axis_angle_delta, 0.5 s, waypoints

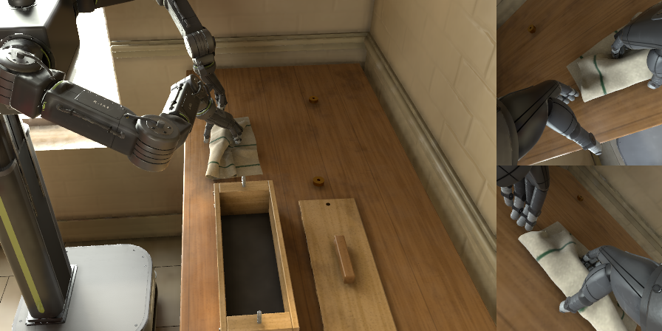R 490 25 17, -8 6 -100, 98 18 -6, 72, tips 12 -3 105, 17 82 105, 3 82 105, -11 82 102, -23 82 89. L 450 145 44, -45 -14 -88, -86 -20 47, 81, tips 13 11 103, 18 -90 104, 3 -90 105, -10 -90 102, -23 -87 86. Base. Camera 474 -1210 893, 6 78 -62, 100 -8 0

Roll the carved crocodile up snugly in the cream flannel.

right position: 0.0 0.0 -0.3; rotation: -0.07 1.00 -0.02 0.6; gripper: 7.2; thumb: 0.0 0.0 0.0; middle: 0.0 0.1 0.0; ring: 0.0 0.0 0.0; little: 0.0 -0.1 0.1
left position: -0.1 -1.5 0.0; thumb: 0.0 0.0 0.0; index: 0.0 0.0 0.0; middle: 0.0 0.0 -0.1; ring: 0.0 0.0 0.0; little: 0.0 -0.1 0.0
base: 0.0 0.0 0.0
